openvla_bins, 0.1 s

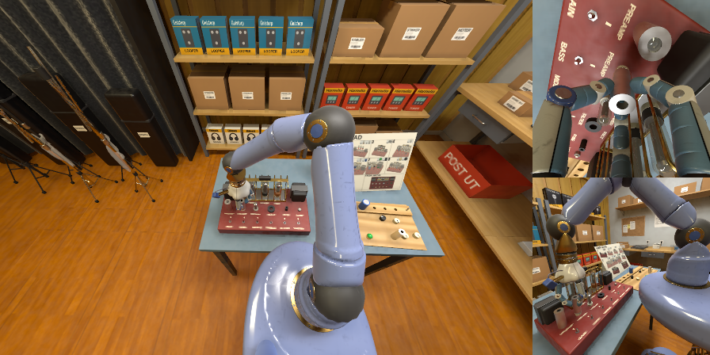R -106 109 773, 0 63 78, 9 -78 62, 20, tips 0 -18 146, 17 10 146, -15 9 146. Base. Head 0 52. Camera 793, 0 -61 -79

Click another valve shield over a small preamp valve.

128 129 129 128 128 128 10 128 128 128 128 128 128 128 128 128 128 128 128 128 128
